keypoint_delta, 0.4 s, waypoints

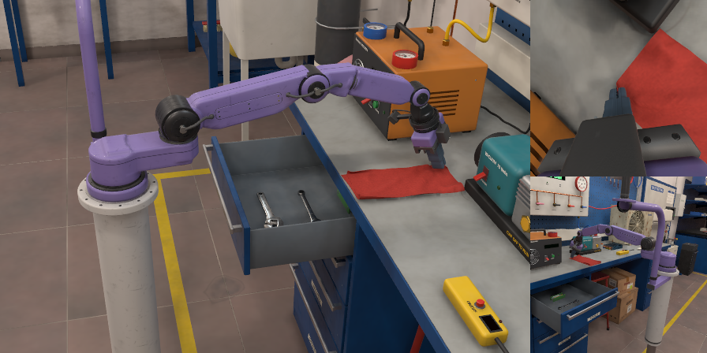R 438 877 1496, 39 91 13, -44 31 -84, 2. Camera 1136, 1 53 85, 100 -1 0

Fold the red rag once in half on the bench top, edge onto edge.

R504502504503499498507497505
